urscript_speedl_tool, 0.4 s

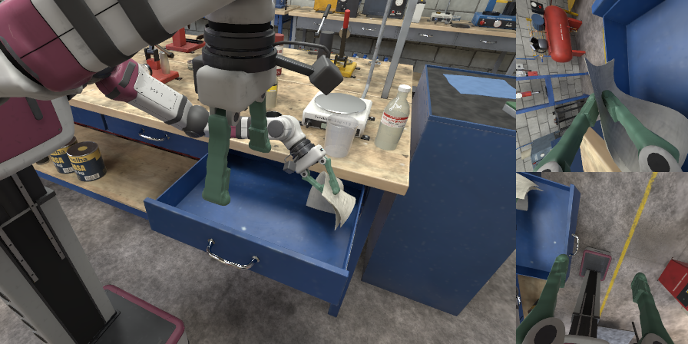R -15 199 283, 0 100 0, -41 0 -91, 100. L 210 488 582, 59 57 -57, -64 76 11, 3. Camera 1379, 2 59 80, 100 -3 0

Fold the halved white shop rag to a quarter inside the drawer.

speedl(in_tool([0.000, 0.000, 0.000, 0.00, 0.00, 0.00]), a=5) # right
rq_move(0) # right
speedl(in_tool([0.034, 0.092, 0.009, 0.00, -0.01, 0.02]), a=5) # left
rq_move(255) # left
